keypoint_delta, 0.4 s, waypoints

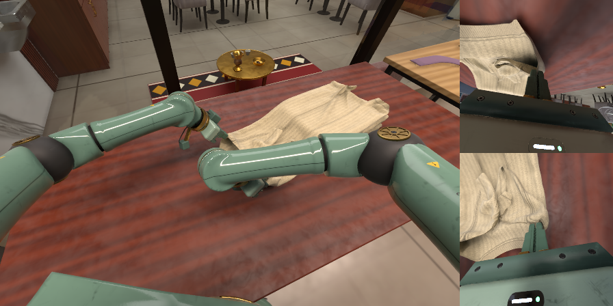R 91 488 290, 55 76 35, 54 0 -84, 2. L -23 488 463, 52 79 32, -54 1 84, 2. Base. Head 8 52. Camera 556, 0 79 62, 100 0 0

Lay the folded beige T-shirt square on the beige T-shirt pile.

R616371551417541479412546487 L595373573425532484420538492 B500500500 E499500
